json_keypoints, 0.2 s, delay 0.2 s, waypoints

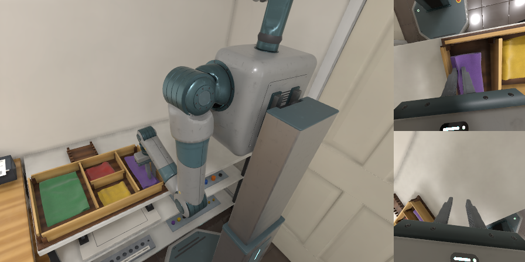R 435 -145 128, 29 24 -93, -71 -59 -38, 40. L 379 182 31, -1 -9 -100, 2 100 -9, 14. Base. Camera -319 550 855, 62 -56 -56, -60 -79 12
{"right": {"points": [400.4, -174.0, 239.2, 456.6, -127.2, 139.4, 413.5, -162.6, 116.7]}, "left": {"points": [379.6, 193.0, 151.0, 379.3, 199.0, 29.9, 378.4, 164.9, 33.0]}, "base": [0.0, 0.0, 0.000]}

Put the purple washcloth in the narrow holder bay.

{"right": {"points": [400.8, -174.9, 239.9, 456.6, -127.2, 140.3, 413.8, -162.9, 117.4]}, "left": {"points": [379.3, 194.3, 156.3, 379.2, 201.2, 35.3, 378.2, 167.1, 38.1]}, "base": [0.0, -0.2, -0.001]}
